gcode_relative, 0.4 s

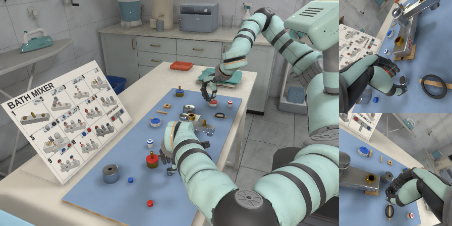R 486 -118 142, 0 0 -100, 85 -52 0, 17, tips 13 24 104, 20 55 105, 5 54 105. L 518 207 49, 1 0 -100, -74 67 -1, 35, tips 13 -16 104, 20 -63 105, 6 -63 105. Base. Camera 264 759 587, 36 -79 -50, -92 -40 -3

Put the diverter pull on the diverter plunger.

T1 G91 G1 X-12.4 Y67.1 Z0.0 A-0.1 B-0.1 C5.6 S2.6
T2 G91 G1 X0.5 Y0.2 Z0.0 A0.0 B0.0 C0.0 S36.4
T2 M100 (index) 0.0 -0.7 0.0
T2 M100 (middle) 0.0 -0.3 0.0
